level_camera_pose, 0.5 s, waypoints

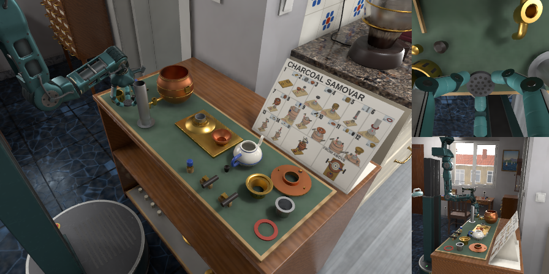R -324 717 1018, 0 100 0, 14 0 -99, 37, tips 0 -26 152, 24 14 152, -24 14 152. Base. Camera 778, 0 67 74, 100 0 0
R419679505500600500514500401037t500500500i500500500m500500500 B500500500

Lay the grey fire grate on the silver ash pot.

R457662496499600499465499406023t500511496i486492494m513493494
